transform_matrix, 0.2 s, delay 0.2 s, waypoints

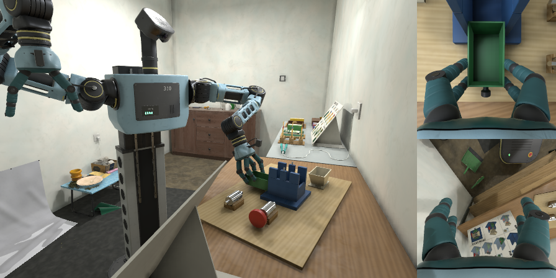R 330 -383 356, 0 0 -100, 0 100 0, 112, tips 19 -66 131, 19 66 131, -19 66 131, -19 -66 131. L 428 246 53, 49 11 -87, 21 -98 0, 53, tips 19 33 130, 19 -35 131, -19 -35 131, -19 34 131. Base. Camera 1002 -423 416, -77 59 -24, 61 79 0
right matrix: -1.000 -0.001 -0.003 0.330 -0.001 1.000 -0.002 -0.383 0.003 -0.002 -1.000 0.356; gripper: 0.112; thumb: 0.019 -0.066 0.131; index: 0.019 0.066 0.131; middle: -0.019 0.066 0.131; ring: -0.019 -0.066 0.131
left matrix: 0.847 0.211 0.489 0.428 0.182 -0.978 0.106 0.246 0.500 -0.001 -0.866 0.053; gripper: 0.053; thumb: 0.019 0.033 0.130; index: 0.019 -0.035 0.131; middle: -0.019 -0.035 0.131; ring: -0.019 0.034 0.131
base: 0.000 0.000 0.000

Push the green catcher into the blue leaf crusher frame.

right matrix: -1.000 0.000 -0.001 0.329 0.000 1.000 -0.001 -0.383 0.001 -0.001 -1.000 0.357
left matrix: 0.851 0.209 0.481 0.466 0.183 -0.978 0.100 0.253 0.491 0.003 -0.871 0.053; gripper: 0.038; thumb: 0.019 0.014 0.126; index: 0.019 -0.005 0.123; middle: -0.019 -0.005 0.122; ring: -0.019 0.004 0.122
base: 0.001 0.000 0.000
